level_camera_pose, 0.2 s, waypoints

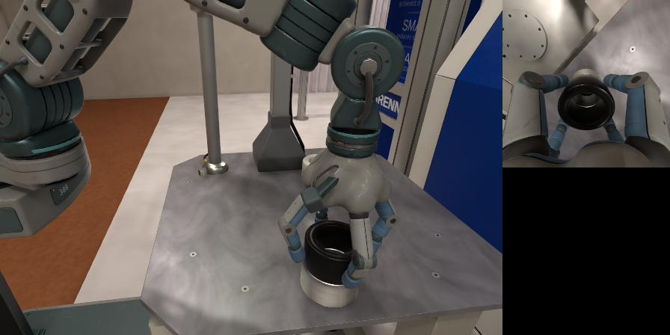R 120 305 337, 0 100 0, -13 0 99, 89, tips 0 -54 157, 54 0 157, 0 54 158, -54 0 158. Camera 380, 0 45 89, 100 1 0
R530576334500600500487500599089t500500500i500500500m500500500r500500500

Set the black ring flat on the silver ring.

R530576334500600500487500599123t500483501i517500500m500517499r483500499
